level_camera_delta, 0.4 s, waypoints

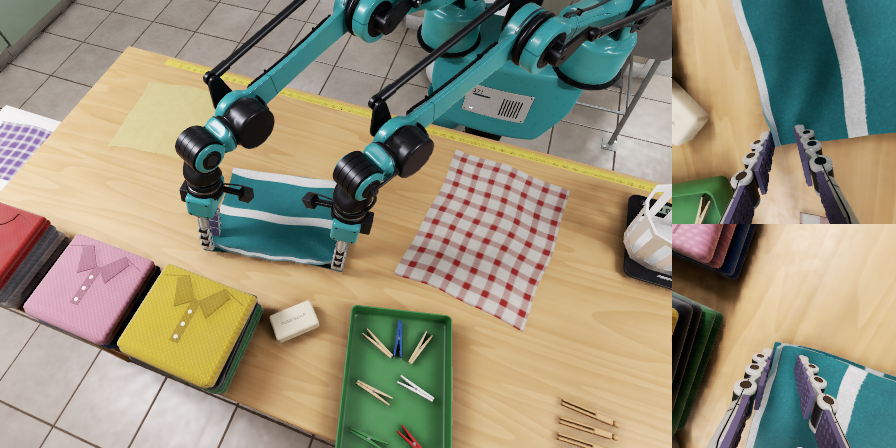R -300 868 467, -17 97 -16, 16 18 97, 29. L -17 870 415, -14 98 -11, 18 14 97, 27. Camera 905, -2 87 49, 100 3 0

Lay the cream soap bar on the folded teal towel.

R499499496500500500501 L500499496500500500503
